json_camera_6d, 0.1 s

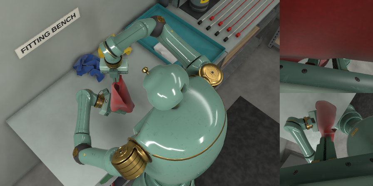R -102 -61 1259, 0 49 87, 100 2 -1, 3. L -80 84 1505, 90 31 31, -12 86 -49, 27. Base. Camera 2330, 1 -49 -87
{"right": {"position": [-0.102, -0.061, 1.259], "rotation": [0.028, -0.869, 0.493, 1.000, 0.024, -0.014], "gripper": 0.003}, "left": {"position": [-0.080, 0.084, 1.505], "rotation": [0.422, -0.407, -0.810, -0.121, 0.861, -0.495], "gripper": 0.027}, "base": [0.000, 0.000, 0.000]}

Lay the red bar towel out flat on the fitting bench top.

{"right": {"position": [-0.102, -0.061, 1.259], "rotation": [0.027, -0.869, 0.493, 1.000, 0.024, -0.013], "gripper": 0.005}, "left": {"position": [-0.085, 0.083, 1.504], "rotation": [0.422, -0.409, -0.809, -0.116, 0.861, -0.495], "gripper": 0.024}, "base": [0.000, 0.000, 0.000]}
